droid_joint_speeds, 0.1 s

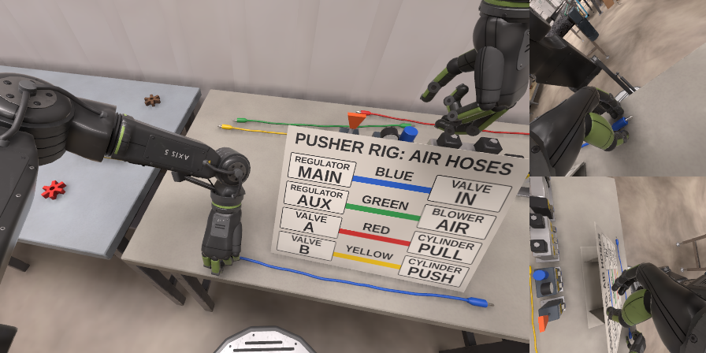R joints 131 54 -110 105 -62 107 14, 413 -272 349, 38 27 -88, -72 -51 -47, 29, tips 15 24 125, 23 69 125, 6 69 125, -10 40 66, -22 39 59. L joints 90 15 -126 94 -58 73 51, 324 94 15, 3 0 -100, 98 -21 3, 29, tips 15 -25 125, 23 -68 125, 6 -69 125, -10 -40 66, -21 -39 59. Torso joints 458. Base. Camera 98 -3 599, 61 -1 -79, -2 -100 0

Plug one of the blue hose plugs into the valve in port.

[-0.01, -0.01, 0.00, -0.01, 0.00, 0.00, -0.01, 0.69, 0.000, 0.000, 0.000, 0.000, 0.000, 0.000, 0.000, 0.000, 0.000, 0.000, 0.000, 0.000, 0.000, 0.000, 0.000, 0.00, 0.00, 0.00, -0.01, 0.00, 0.01, -0.01, 0.80, 0.001, -0.036, 0.000, 0.000, 0.022, -0.001, 0.000, 0.021, 0.000, 0.000, 0.000, 0.000, 0.000, 0.000, 0.000, 0.000, 0.000, 0.000, 0.00]
